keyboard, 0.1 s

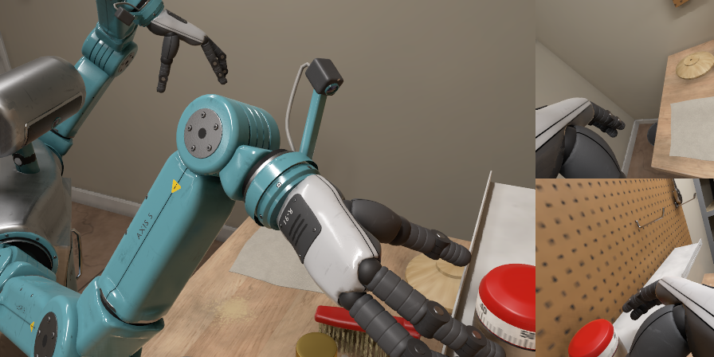R 121 245 267, 90 41 -16, -17 0 -99, 86, tips 15 -3 124, 21 97 126, 4 97 125. L -158 299 942, 0 100 0, -95 0 -31, 96, tips 15 12 123, 21 -106 124, 4 -106 125. Camera 642, -2 48 88, 100 5 0

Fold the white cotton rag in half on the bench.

R> a6 r4 w9
